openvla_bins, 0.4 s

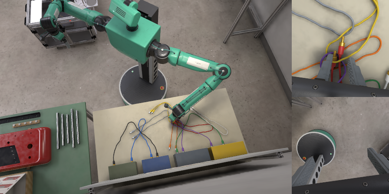R -610 -395 1411, 3 35 94, -85 -49 21, 110. L 216 152 1505, -3 29 96, 69 -69 23, 31. Base. Camera 1546, -3 -35 -94

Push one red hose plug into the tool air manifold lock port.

128 128 128 128 128 128 255 123 124 138 122 131 124 66 128 128 128
